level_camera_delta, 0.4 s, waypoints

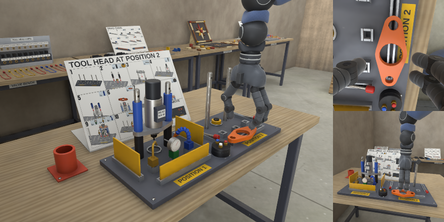R 245 319 764, -1 100 1, 66 1 -75, 67, tips 0 -45 176, 15 44 178, -15 44 178. Base. Camera 1213, 0 36 93, 100 0 0

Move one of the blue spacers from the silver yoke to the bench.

R412380475500500500504t500497500i500502500m500502500 B500500500
